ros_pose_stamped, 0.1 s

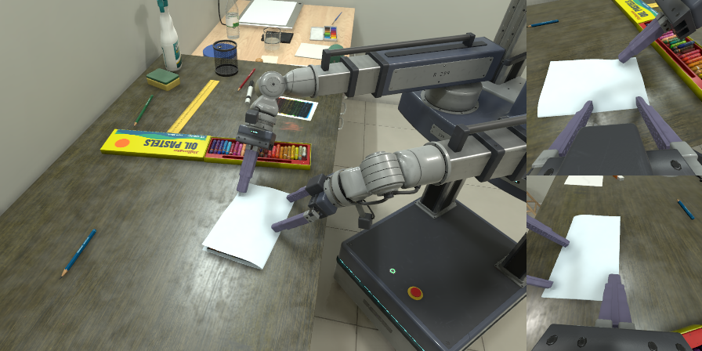R 672 -231 15, 57 40 -72, 57 -82 -1, 0. L 631 -117 15, 40 -57 -72, -82 -57 0, 80. Camera 942 292 600, -39 -62 -68, -85 53 0
right_pose: {position: {x: 0.6720, y: -0.2313, z: 0.0155}, orientation: {x: -0.884, y: -0.277, z: -0.359, w: 0.116}}
right_gripper: {position: 0.0000}
left_pose: {position: {x: 0.6309, y: -0.1168, z: 0.0154}, orientation: {x: 0.821, y: -0.428, z: 0.334, w: 0.175}}
left_gripper: {position: 0.0800}

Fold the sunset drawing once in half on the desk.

right_pose: {position: {x: 0.6721, y: -0.2314, z: 0.0140}, orientation: {x: -0.884, y: -0.278, z: -0.357, w: 0.116}}
right_gripper: {position: 0.0001}
left_pose: {position: {x: 0.6309, y: -0.1172, z: 0.0130}, orientation: {x: 0.822, y: -0.429, z: 0.332, w: 0.173}}
